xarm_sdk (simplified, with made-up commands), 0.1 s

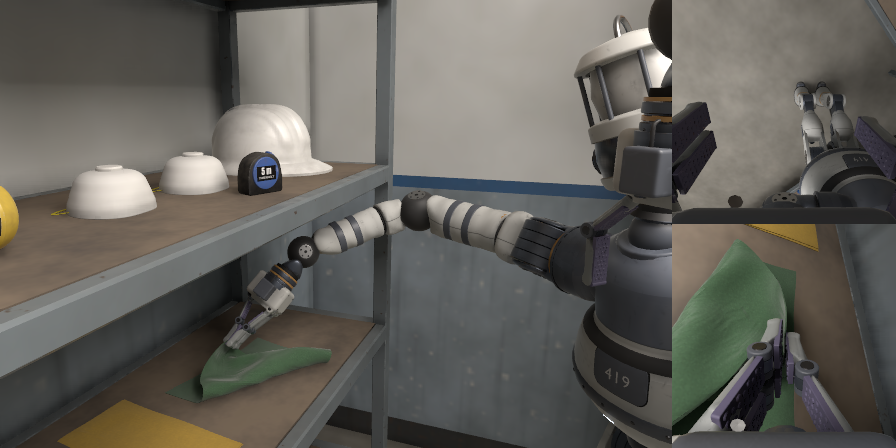R 549 -521 821, 71 9 -70, 53 -73 44, 2. L 339 220 1134, 0 0 -100, 0 -100 0, 120. Camera 749 501 1309, -38 -90 -23, -92 39 0
right.set_servo_cartesian([548.8, -521.2, 821.0, 148.1, -34.6, 55.2])
right.set_gripper_position(13)
left.set_servo_cartesian([338.8, 220.4, 1134.4, 180.0, -0.1, 0.1])
left.set_gripper_position(850)

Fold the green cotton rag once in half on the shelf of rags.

right.set_servo_cartesian([551.9, -539.8, 816.3, 148.3, -33.8, 53.8])
right.set_gripper_position(0)
left.set_servo_cartesian([338.8, 220.5, 1134.3, 180.0, 0.0, 0.1])
